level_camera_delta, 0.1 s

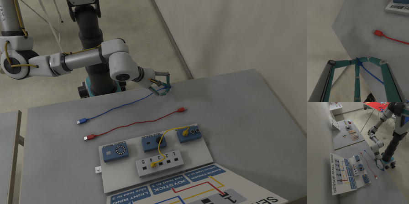R 123 658 504, 65 69 30, -63 72 -29, 7, tips 0 -5 197, 12 4 199, -11 4 199. Camera 1503, 7 84 53, 100 -9 0

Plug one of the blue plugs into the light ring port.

R499492500500500500505t500511496i474489489m526489488
